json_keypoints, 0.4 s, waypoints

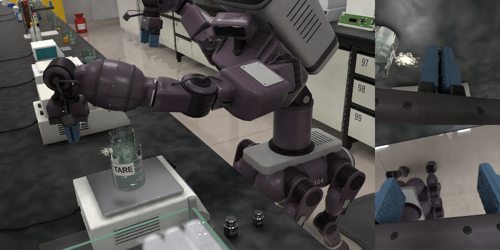R 522 -330 225, 19 0 -98, 0 -100 0, 94. L 944 230 139, -2 -8 -100, 95 -32 1, 5. Camera 1031 1216 574, -35 -84 -42, -91 42 -7
{"right": {"points": [499.3, -329.3, 343.3, 522.1, -272.8, 225.2, 521.9, -386.8, 225.7]}, "left": {"points": [945.7, 239.6, 258.7, 955.5, 226.0, 139.3, 932.0, 233.8, 139.0]}}

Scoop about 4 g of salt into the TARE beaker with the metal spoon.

{"right": {"points": [499.3, -329.1, 343.3, 522.2, -272.7, 225.2, 521.9, -386.7, 225.7]}, "left": {"points": [906.2, 218.1, 299.1, 925.7, 236.0, 181.7, 907.2, 243.6, 181.5]}}
